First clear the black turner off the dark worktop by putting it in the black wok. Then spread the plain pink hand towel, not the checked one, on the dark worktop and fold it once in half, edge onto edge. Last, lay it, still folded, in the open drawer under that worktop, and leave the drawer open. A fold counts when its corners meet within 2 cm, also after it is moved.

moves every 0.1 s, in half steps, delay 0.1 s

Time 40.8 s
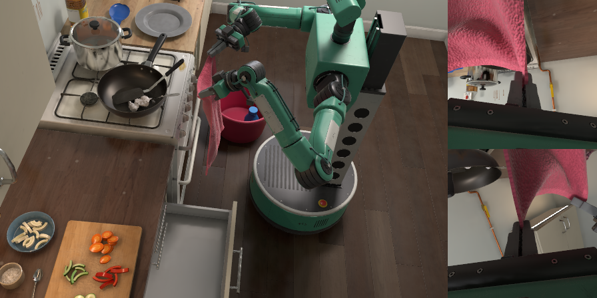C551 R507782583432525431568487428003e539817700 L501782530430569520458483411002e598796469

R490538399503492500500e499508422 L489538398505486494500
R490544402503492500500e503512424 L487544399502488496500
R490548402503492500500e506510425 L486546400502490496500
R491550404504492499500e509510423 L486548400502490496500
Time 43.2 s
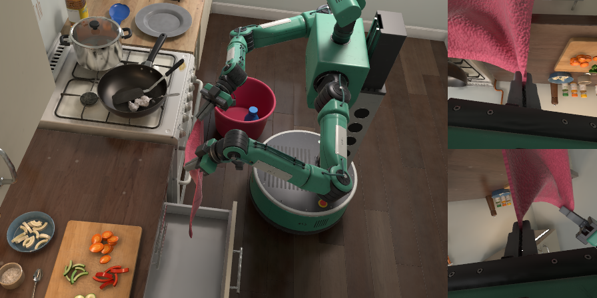C551 R500807529443531424578492438003e543819658 L493807474434574511477494403002e614805465

hold
hold
hold
hold
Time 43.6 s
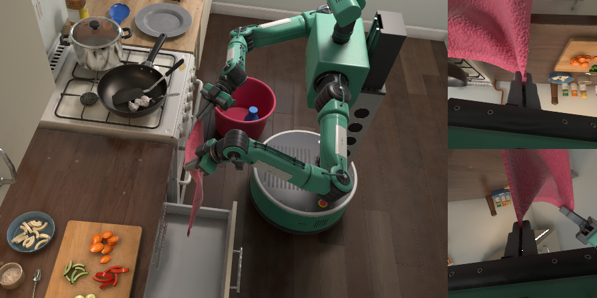C551 R500807529443531424578492438003e543819658 L493807474434574511477494403002e614805465

hold
hold
hold
hold
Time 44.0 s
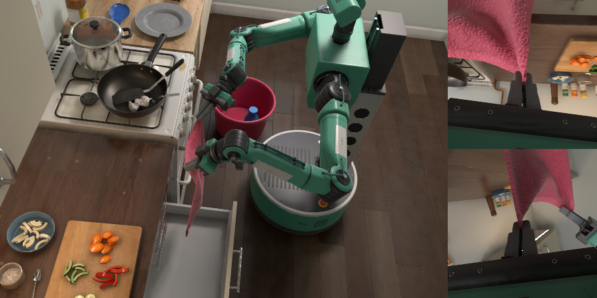C551 R500807529443531424578492438003e543819658 L493807474434574511477494403002e614805465

hold
hold
hold
hold
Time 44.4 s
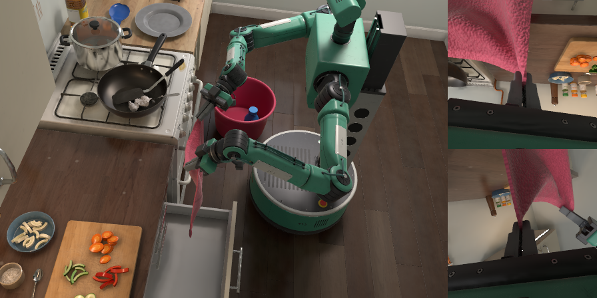C551 R500807529443531424578492438003e543819658 L493807474434574511477494403002e614805465

hold
hold
hold
hold
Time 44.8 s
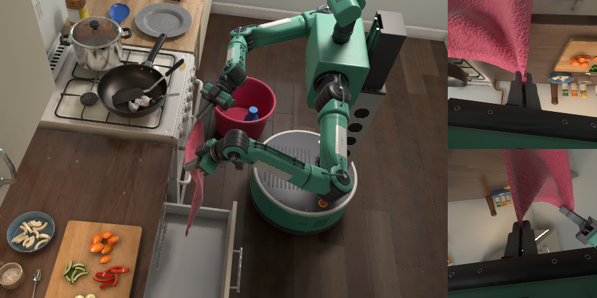C551 R500807529443531424578492438003e543819658 L493807474434574511477494403002e614805465

hold
hold
hold
hold
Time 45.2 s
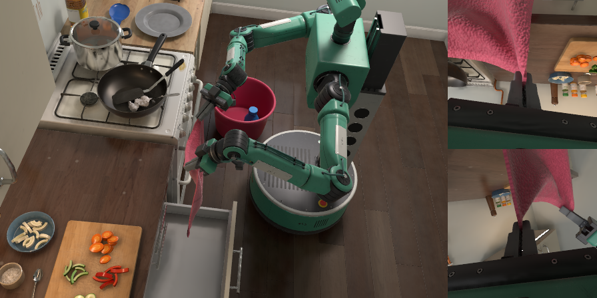C551 R500807529443531424578492438003e543819658 L493807474434574511477494403002e614805465

hold
hold
hold
hold
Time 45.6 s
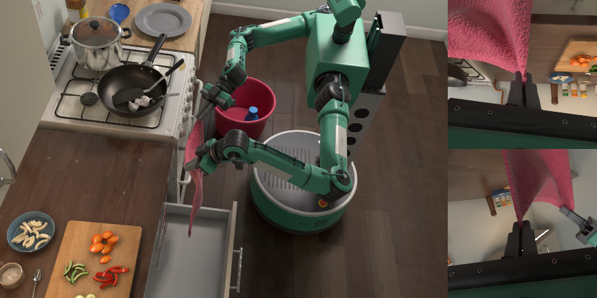C551 R500807529443531424578492438003e543819658 L493807474434574511477494403002e614805465

hold
hold
hold
hold
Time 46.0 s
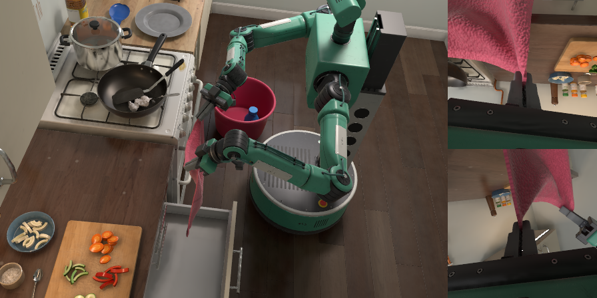C551 R500807529443531424578492438003e543819658 L493807474434574511477494403002e614805465

R475524503502496499500 L463522507503494500500
R448550503503496500500 L425550511504488502500
R429566504503496500500 L403566515506486501500
R432564504503494500500 L406562515507486503500e434490517
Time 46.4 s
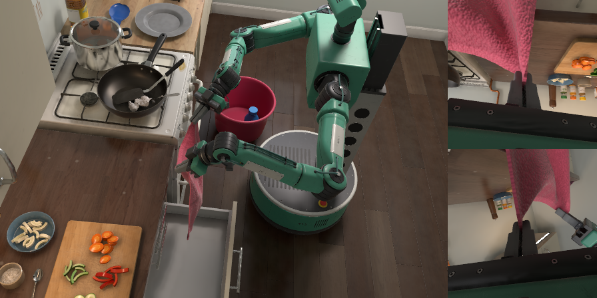C551 R493814529444532424579493439003e543820659 L483814475433574510481496402002e609804466

R441560503503494500500e501494492 L409558517505484504500e431490520
R443556503503496500500e502488486 L411556519503484505500e426494523
R449552504502498499500e506496481 L411562523502486503500
R456550504499500498528e507498483 L411560526502486503500
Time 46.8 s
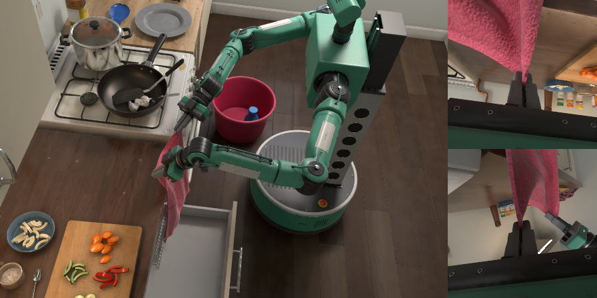C551 R479827529447534423581494441003e543820658 L463828479431572506491500400002e595803470

R468544503 L413556532501484504500
R476532505499500498500 L416548537499482506500
R490516507 L422538543498482504500
R505500514 L430526542501482504500
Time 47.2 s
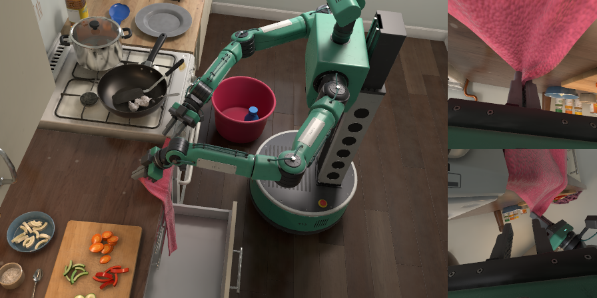C551 R472836529447534422581492441031e545821655 L445840485429571498502500400002e579804477

R522486531 L445514529506480508500
R536476548 L460506509511476512500
R542476553502500506500 L468500493516474516500
R547480550505498514500 L470496485517474517500
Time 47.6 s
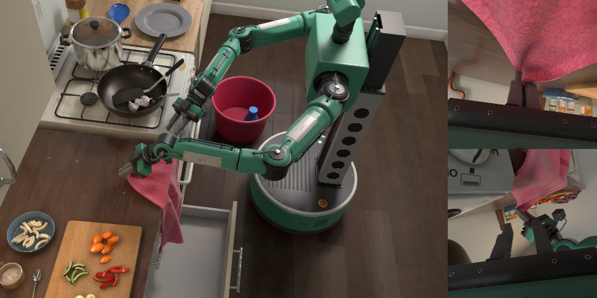C551 R476833536447534422581492441031e542822663 L433843489426567491517506402002e568805484

R555486547507498520500 L464498474520472518500e472504522
R558490544508496521500 L458496471520472518500e465508527
R557494538508496521500 L459494470520472518500e464510528
R550496533508496521500e497510524 L463494472521472519500e468516530
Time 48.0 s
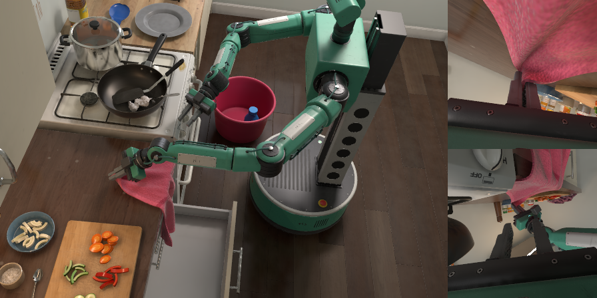C551 R487831546444530423582507443031e540826676 L425844484421559485534523409002e563806488

R546498527507496524500e502522528 L466492473521470519500
R542500522507496524500e503522525 L467494477521472519500
R537504518509496523500e502516516 L466494480519474521500
R532504514511496522500 L466492480521476522500
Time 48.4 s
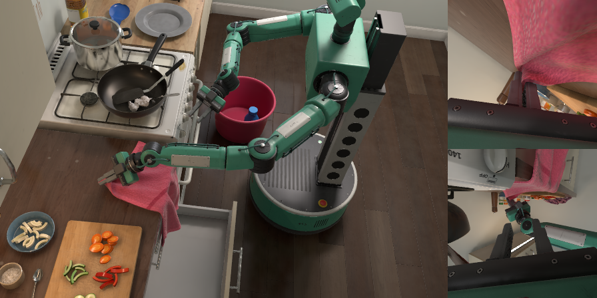C551 R496831551441525423581524446031e540831684 L417843478417551477547542422002e557809493

R529510509512496521500 L467490481522478524500
R525512507512496521500 L467490484521478527500
R521514502513494522500 L468490486521478527500
R518514502512494521500 L468488486521480527500
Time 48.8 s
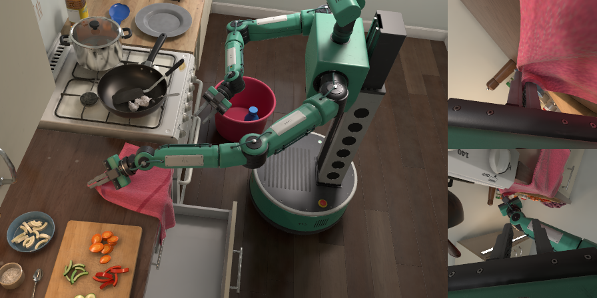C551 R502834552440522423577541451031e540831686 L409842474413540471549561438002e550813501

R517514500512496521500 L468488486521480527500
R517512500509496520500 L472490488520480525500
R513508501506498513500 L485492496513488515500
R505502504503500505500
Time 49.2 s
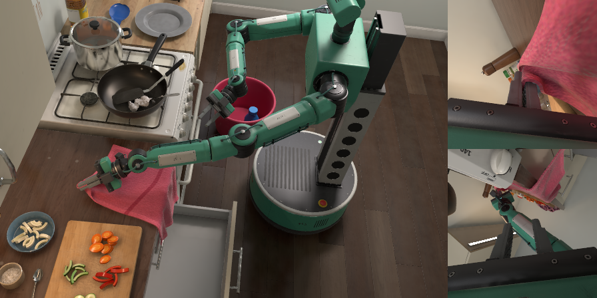C551 R505837552439519423571555457031e540831687 L402841470412530464545577455002e541816514

L508494501501498502500
hold
hold
R501498502
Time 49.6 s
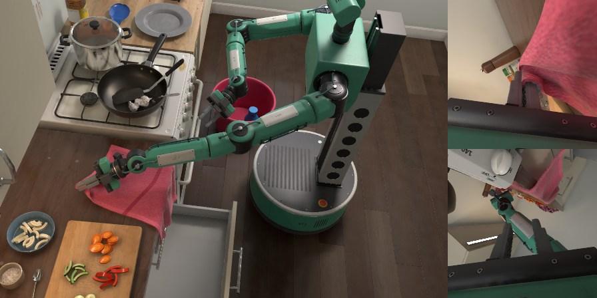C551 R505837552439520423571557458031e540831687 L401841470412530464544578456002e539816518

hold
hold
hold
hold
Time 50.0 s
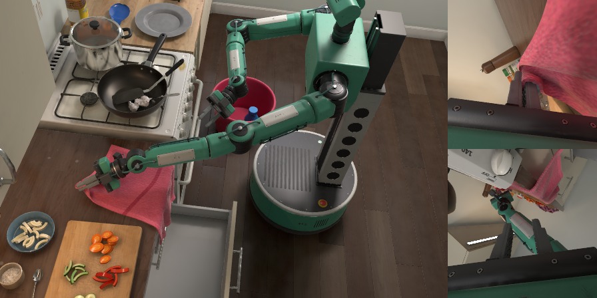C551 R505837552439520423571556458031e540831687 L401841470412530464544578456002e539816518

hold
hold
hold
L514496492
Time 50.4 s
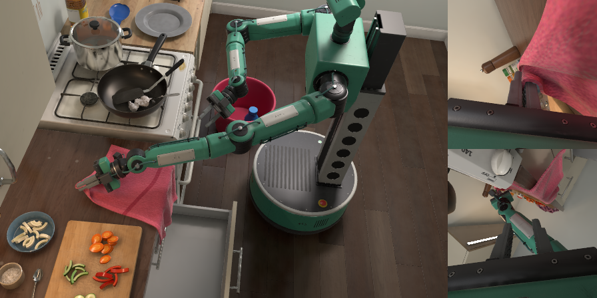C551 R505837552439520423571556458031e540831687 L401841470412530464544578456002e539816518

L519496479
L522496472500498503500
R503496500500500500527 L520496476498498501540
L515496490500498500540
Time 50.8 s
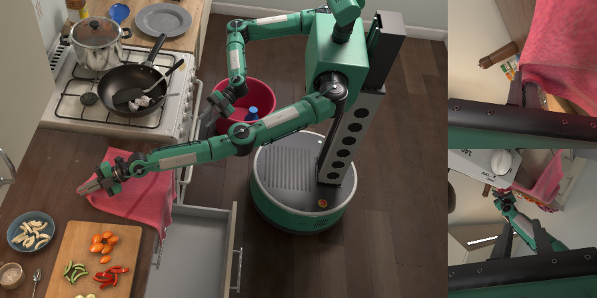C551 R505837552439520423571556458031e540831687 L404841465412529463544578456004e540816516

L510494500500500500537
hold
R502498503
hold
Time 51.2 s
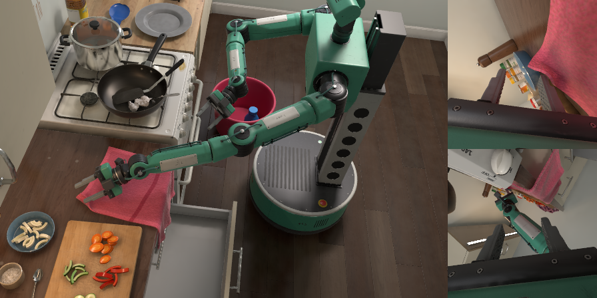C551 R505837552439520423571556458058e540830687 L404841464412529463544578456050e541816515

R501500502500500503500 L510494503496502498509
R502504499503498508500 L516486498476512483500
R502510496508498514500 L523476491453522467540
R504514495511498519500 L530468491437530459540
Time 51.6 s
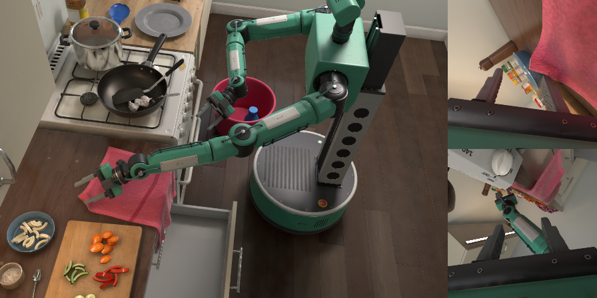C551 R505838552439519423570558458058e540831687 L404840463412531464547573449059e541815514

R505516494513498522500 L533468499431536454529e521470463
R503518493515498521500 L537470508428540453500e529464455
R503516493515498521500 L538470522429546455500
R503518493515498521500e501500487 L542472532430550456500
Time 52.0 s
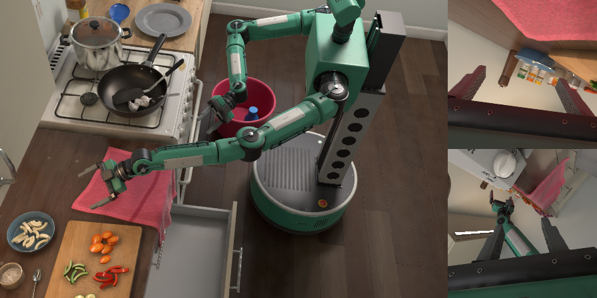C551 R505842550437517424559573467058e540830685 L411834462416543468542515410109e547809505

R503518493515498521500e501502484 L543472536430550456500
R504518495515498521500 L541474534428550458500
R504514495515498521500 L539478531430550456500
R504514495514498520500e497480482 L537484528431552458500
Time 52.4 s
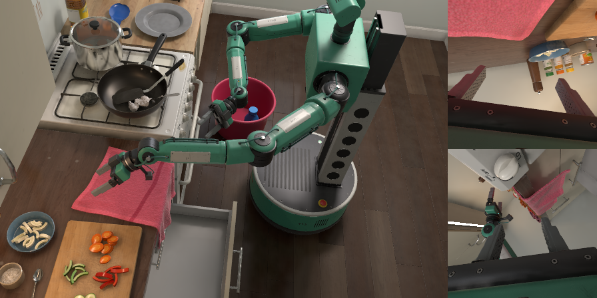C551 R505847548435515425547585476058e540829682 L419829469421554473503459409109e555802495

R504512495514498520500e495466479 L537486528430552459500
R502510496512500516500e496466483 L537492528429556465500
R503510498509500513500 L537496528430560471500
R503508498507500510500 L536502526434564476500
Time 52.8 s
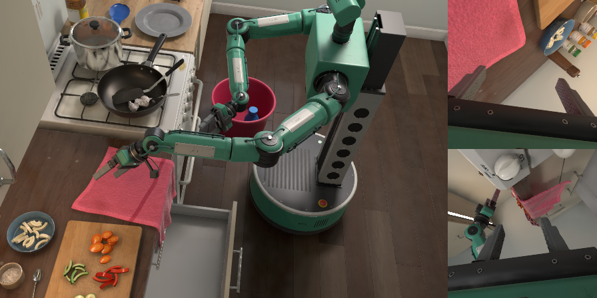C551 R505850547434513426536592485058e539824679 L426827474426562473457426448109e560798491

R503508498507498510500 L534506527436566475500
R502506499507498510500 L534508527434566476500
R500504500507500510500 L534512527434566476500e523492484
R500504500507500510500 L535516525434566476500
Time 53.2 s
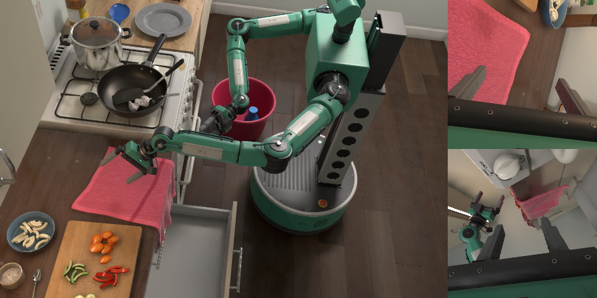C551 R506852546434512426529595490058e539822677 L433829479426563478434426513109e566797486

R503504500507500510500 L533514526434566476500
R503504500507500510500 L532514524434566476500
R502504499507500510500 L532514524434568476500
R502504499507498510500 L535514522434566476500
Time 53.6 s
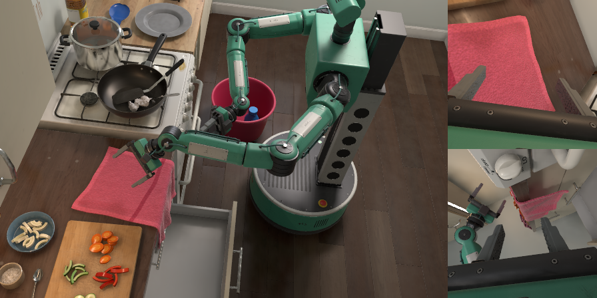C551 R506853546433511427522597495058e539821676 L439833484428567482444459572109e571796482

R503504500507498510500 L533514523434566476500e513492494
R503502500506500508500 L525510519450550481500
L514504510476524490500
hold
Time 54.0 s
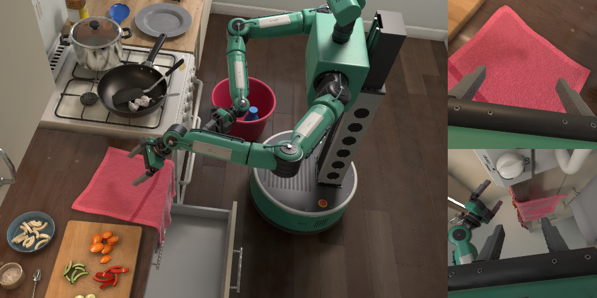C551 R506854545433510427516599499058e540820674 L445836488431571483476500597109e575795480

hold
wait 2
L502494503
R502496503
L502494503
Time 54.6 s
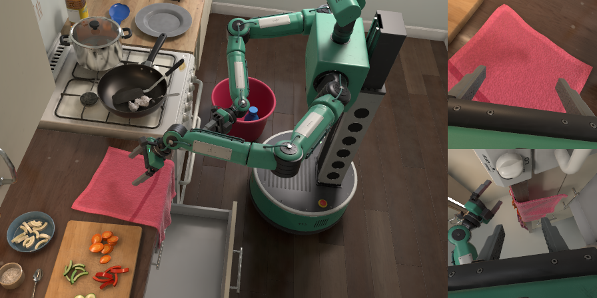C551 R506854545433511427516599500058e540820674 L445836488431571483477501597109e575795480

hold
L502496503
hold
L504504499
L508528487501502502500
L513554476501504502500
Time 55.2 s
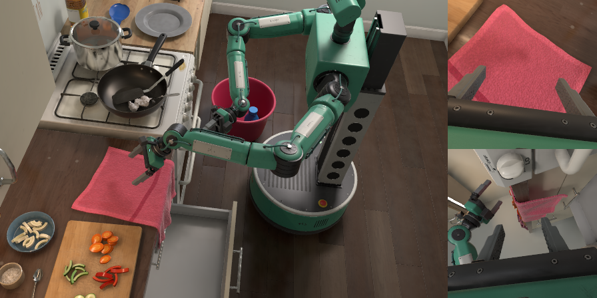C551 R506854545433511427516599499058e539820674 L445836488431571483477501597109e575795480

R503498500 L512560479
L507548490
L504538499
L503530500
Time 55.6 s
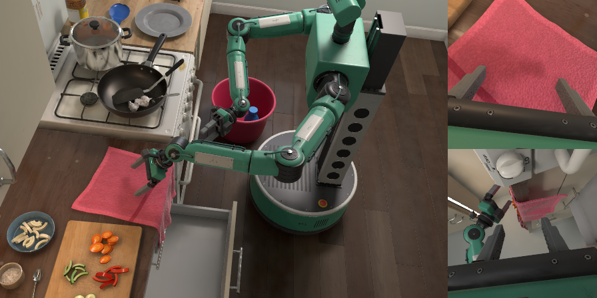C551 R506854545433511427516599500058e539820674 L447847484431571485478500598109e577799478

L503516500
L501504502
hold
L502496503
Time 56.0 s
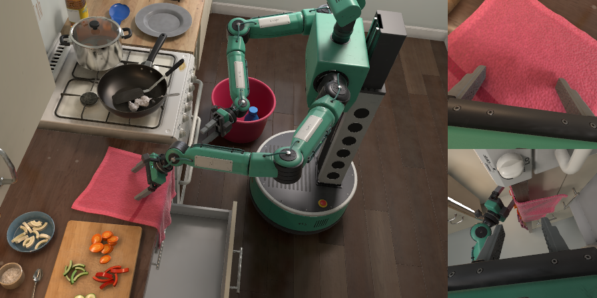C551 R506854545433511427516599500058e539820674 L447852484431570485479500598109e577801478

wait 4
L502498503
hold
L498498504
L476498512500496500500
L453498521500494500500
L442498526500492500500
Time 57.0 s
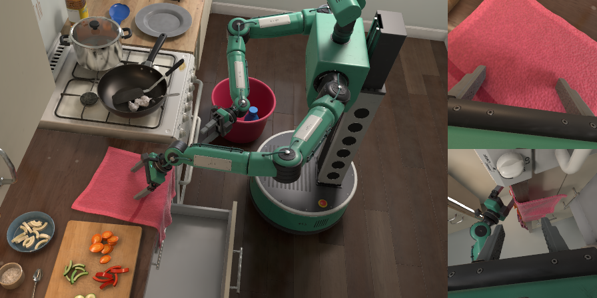C551 R506854545433510427516599500058e539820674 L445852485431570484477500597109e575800480

L444498525500492500500
L445496526500492500500
L445496526500492500500
L444498525498492501500
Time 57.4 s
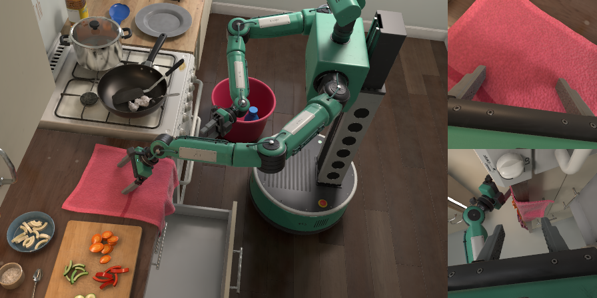C551 R506854545433511427516599500058e539820674 L433852490432571481472500596109e562801489

L444496525498492501500
L445496526500492500500
L445498526500492500500
L444496525498492501500
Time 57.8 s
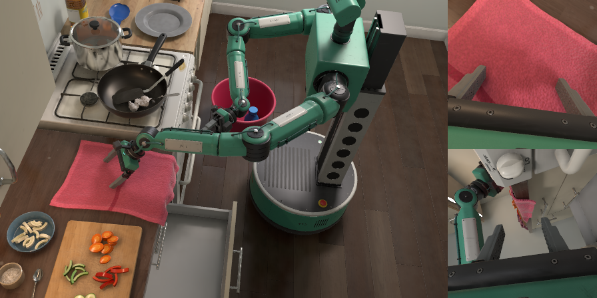C551 R506854545433511427516599500058e539820674 L420852495434571477467500594109e550802502

L450496523498492501500
L472496515
hold
hold
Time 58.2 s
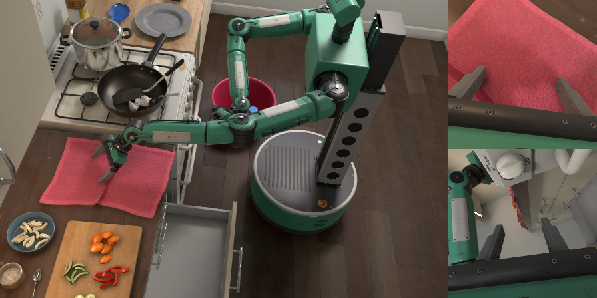C551 R506854546433511427516599499058e540820674 L410853499435571473462500592109e539805517

hold
hold
hold
L508496504
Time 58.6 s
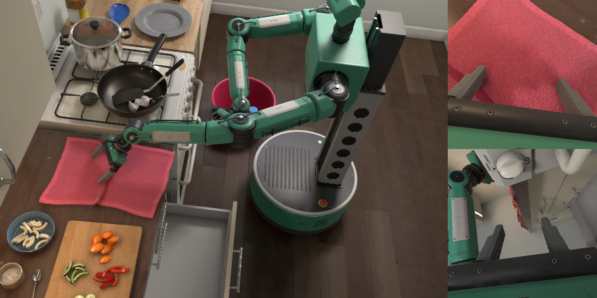C551 R506854545433511427516599499058e540820674 L410853499435571473462500592109e539805517

L519496506501502502500
L531498510501506502500
L540498511500508500500
L540496511500508500500
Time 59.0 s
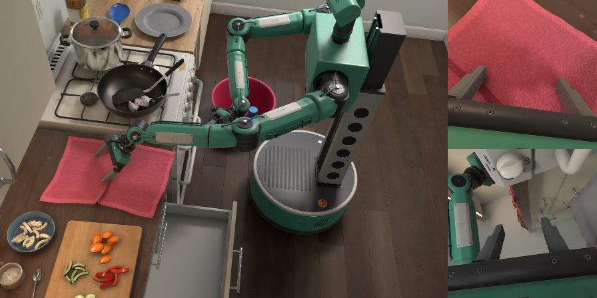C551 R506854545433511427516599500058e540820674 L414853500434570475464500593109e543804511

L538498512500508500500
L534498510500508500500
L522498507
hold
